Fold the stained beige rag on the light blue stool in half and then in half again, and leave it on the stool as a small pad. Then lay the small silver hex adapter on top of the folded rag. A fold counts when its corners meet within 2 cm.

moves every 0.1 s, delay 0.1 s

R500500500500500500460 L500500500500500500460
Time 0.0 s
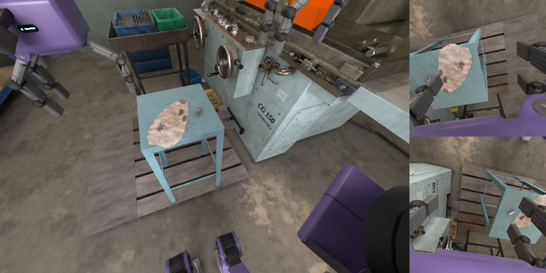C554 R551533343500600500405500467128e614500295 L439548311500600500405500468128e378499255

R492505502500502500460 L503505503500503500460
R479512506500505500460 L507513507500507500460
R466520511500508500500 L511521512500512500500
R458525513500509500460 L513527515500515500460
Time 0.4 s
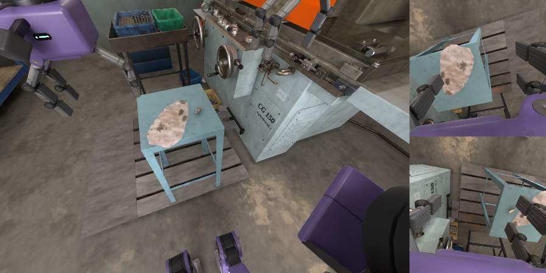C554 R542538346500600500403500474105e609499300 L442553314500600500402500478113e380501259

R455527513500510500460 L515529516500516500460
R455526513500511501460 L516528515500517500466
R454526513500511501465e468496525 L515527514501517500500e508511518
R454527513501511501500 L513525513501517500500e510510516
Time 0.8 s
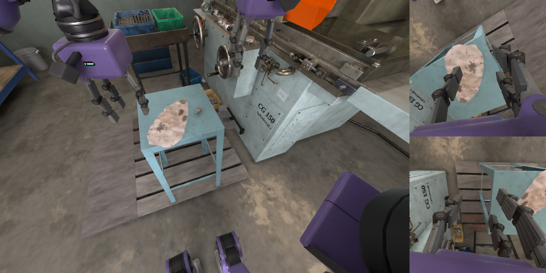C554 R522550351501600499400501490042e596497312 L449565321500600500400500503060e384507268

R454526514501511500500 L513526514500515500500e509513516
R454527514500510500500e479501515 L516530517501511499500e512516518
R454527514501511501500e461507523 L515530516501508499500
R454526514501511500500e457510523 L513524512500507500500
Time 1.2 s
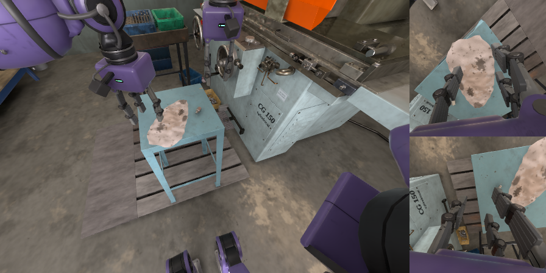C554 R502562357501600500400501507042e579498323 L455578327500600500402500522060e389514275

R453526513500510500500e456510520 L508514507
R454527513501509501500e458510516 L503506503501501500500
R454527513501507501500e456511514
R455526513501506501500
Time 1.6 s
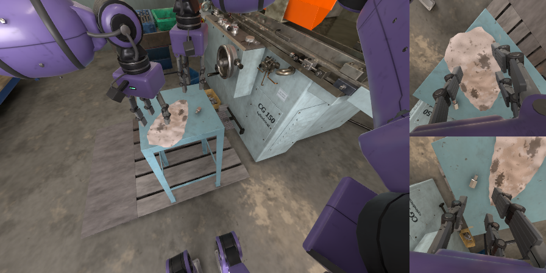C554 R480575364501600499402501521042e559503330 L457581330500600500403500526060e391516278

R460523513501505501500
R469518510501504501500 L500501500
R481510506
R493504502
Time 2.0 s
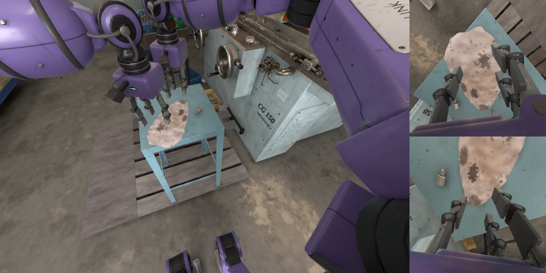C554 R469582367501600499403501526042e545508333 L458582330500600500403500525060e391516278

R499500501
hold
hold
hold
R504513498500501500500 L503514498500501500500
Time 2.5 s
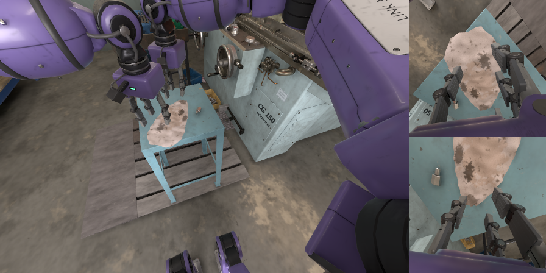C554 R468582367500600500403500526042e545508333 L458582330500600500403500525060e391516278

R507526496 L506526496
R507528497 L506528496
R505521498 L504520498
R503514498 L502514498
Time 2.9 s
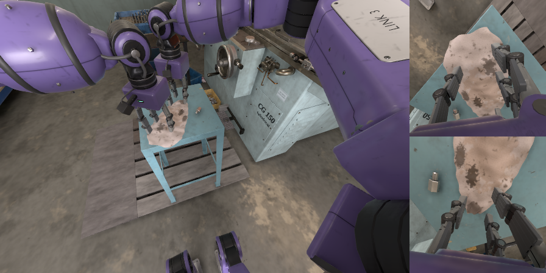C554 R471592366500600500404500526042e547513334 L460592328500600500403500526060e392521279

R502510498 L502510498
R501508499 L501509499
R500508500 L500509500
R500506500
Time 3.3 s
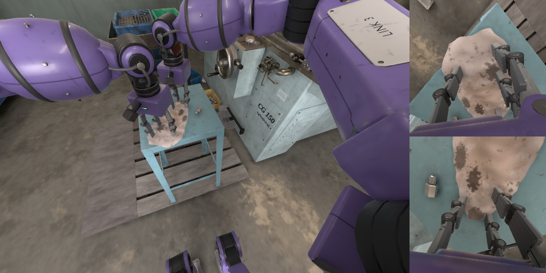C554 R471596365500600500404500526042e548515334 L460596328500600500403500526060e392524280

L500501500
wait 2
R500503500500500500490 L500501500500500500490
R500503500500500500490 L500502500500500500490
R500503500500500500490 L500502500500500500490
hold
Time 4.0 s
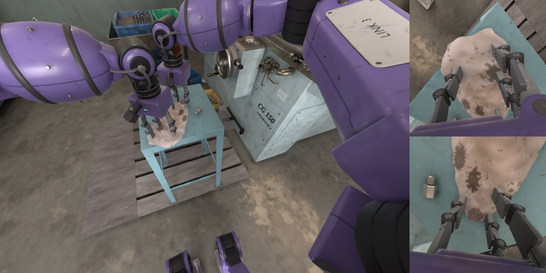C554 R471596365500600500404500526042e547515334 L460596328500600500403500526060e392524280

hold
R501504500500500500490 L500503501500500500490
R501504500500500500490 L500503501500500500490
R501504500500500499490 L500504500500500500490
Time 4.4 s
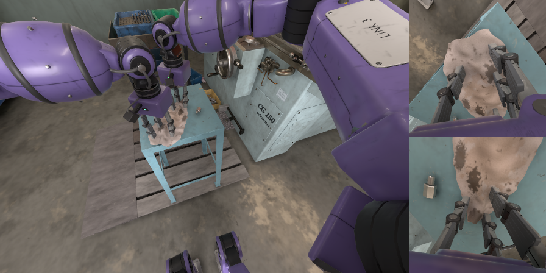C554 R471596365500600500404500526031e547515335 L460596328500600500403500526050e392524280

R500504501500500499490 L500504500500500500490
R500504501500500500490
R500504501500501500490 L500504501500501500490
R501503500500501500493 L500504500500501500490
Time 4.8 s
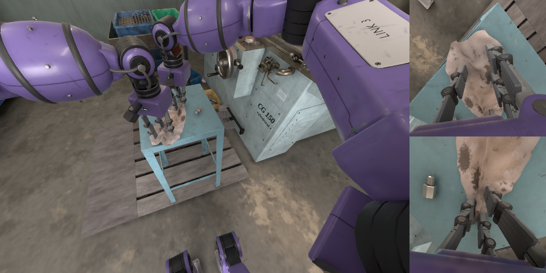C554 R471597366500600500404500526011e547515335 L460596328500600500404500526034e392524280

R500503500500500500495 L500504500500500500490
L500504500499500500490
L500504500499500500490
L499504500500500500490
